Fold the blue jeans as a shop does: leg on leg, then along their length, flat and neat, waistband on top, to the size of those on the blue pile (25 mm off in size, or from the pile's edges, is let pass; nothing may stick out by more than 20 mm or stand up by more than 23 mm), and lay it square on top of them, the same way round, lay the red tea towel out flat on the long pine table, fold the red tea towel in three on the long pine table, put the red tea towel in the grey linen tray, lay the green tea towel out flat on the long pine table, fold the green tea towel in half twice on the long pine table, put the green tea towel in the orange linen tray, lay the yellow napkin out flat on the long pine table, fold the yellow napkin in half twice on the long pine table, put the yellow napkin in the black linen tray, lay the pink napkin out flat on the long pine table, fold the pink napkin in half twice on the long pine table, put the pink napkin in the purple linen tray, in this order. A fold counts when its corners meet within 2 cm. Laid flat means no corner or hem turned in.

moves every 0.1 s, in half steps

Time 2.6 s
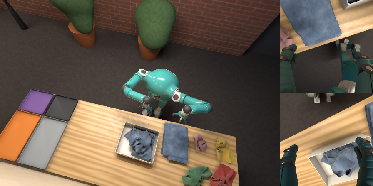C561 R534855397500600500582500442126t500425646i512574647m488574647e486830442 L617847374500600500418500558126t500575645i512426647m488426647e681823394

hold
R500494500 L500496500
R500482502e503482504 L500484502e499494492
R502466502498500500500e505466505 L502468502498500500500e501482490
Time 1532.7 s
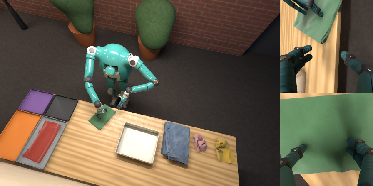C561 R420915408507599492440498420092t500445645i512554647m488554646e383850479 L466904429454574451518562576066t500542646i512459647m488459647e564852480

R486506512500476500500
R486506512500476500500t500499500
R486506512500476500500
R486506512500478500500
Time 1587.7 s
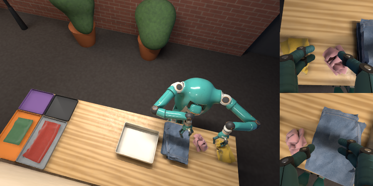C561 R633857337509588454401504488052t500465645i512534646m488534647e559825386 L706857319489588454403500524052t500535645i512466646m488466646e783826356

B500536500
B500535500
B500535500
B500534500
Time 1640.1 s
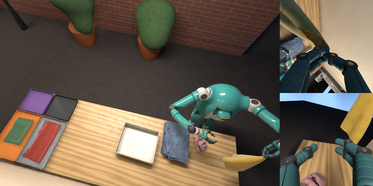C561 R691845327592525471478474406039t500471646i512528647m488528647e608860406 L730765282438562452483429431000t500501644i512499646m488499645e811787329

hold
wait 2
R502500500 L500500500502496502500
R504500500502502498500 L500500500504492502500
R506500500504506496500 L500500500506486504500
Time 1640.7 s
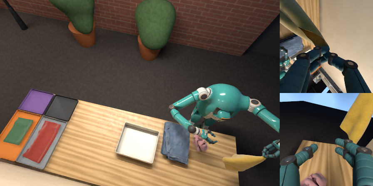C561 R691845327592524470476475406039t500471646i512528647m488528647e608860406 L730765282439562451487430429000t500500644i512499646m488499645e811786329

R508502498504510494500 L500500500510480508500
R512504498504512494500 L502502498512474510500
R514506498506512492500 L502502496514470510500
R514504498508512492500 L502502498516470510500
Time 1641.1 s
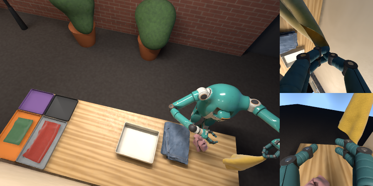C561 R694845327591521463467481408039t500471646i512528647m488528647e608862409 L731766281445562445507437422000t500500644i512499646m488499645e810785329

R514504498508514492500 L500502498516470510500
R516504498506514492500 L500504498516468512500
R516506498506514492500 L500504498514468512500
R514504498506514492500e492492506 L502504496514470510500
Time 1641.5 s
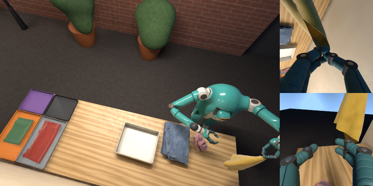C561 R697846326588518455457488411039t500471646i512528647m488528647e607862410 L731767281453565440530448420000t500500644i512500646m488499645e808783330

R514502498506512492500e492488504 L502502494516470510500
R516502496508512492500e496490500 L500502496516468512500
R516502494506514492500 L500498500514468512500
R516506498506514492500 L502506498516470510500
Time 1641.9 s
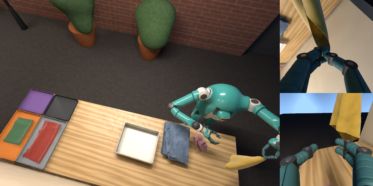C561 R700847325584515448448495415039t500471646i512528647m488528647e606860411 L731767280461568438552461424000t500500643i512500645m488499645e805781330

R516504498506512492500 L502504496516470510500
R518502498504512494500 L502502496512470512500
R520504498502514496500e506508492 L502502498510470514500
R520504498500514496500e514526494 L502502498510470516500
